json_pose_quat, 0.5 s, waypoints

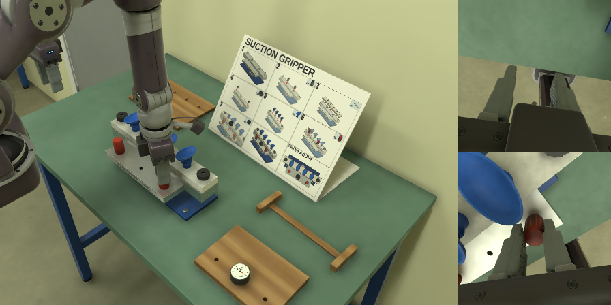R 386 -153 127, 0 0 -100, -45 -89 0, 24. L 349 253 212, 0 0 -100, 0 -100 0, 44. Base. Camera -35 -786 838, 54 53 -65, 70 -71 0
{"right": {"position": [0.386, -0.153, 0.127], "rotation": [0.002, -0.973, 0.232, 0.000], "gripper": 0.024}, "left": {"position": [0.349, 0.253, 0.212], "rotation": [0.000, -1.000, -0.002, 0.000], "gripper": 0.044}, "base": [0.000, 0.000, 0.000]}

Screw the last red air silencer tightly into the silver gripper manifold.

{"right": {"rotation": [0.001, -0.730, 0.684, 0.000], "gripper": 0.018}}
